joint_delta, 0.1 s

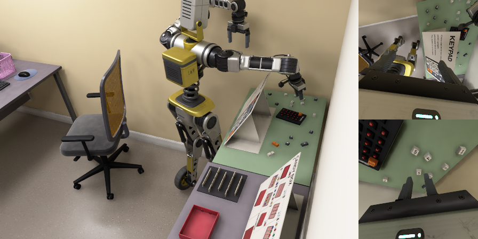R joints 91 64 -123 92 -110 49 67, 474 -416 68, 27 -14 -95, 47 88 0, 30. L joints 125 -9 -82 86 125 -93 99, 260 -130 422, 0 0 -100, 0 -100 0, 110. Torso joints 478. Base. Camera -1010 -1199 1197, 47 64 -61, 74 -66 -12

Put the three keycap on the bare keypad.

R478483505498442404390500 B500500500
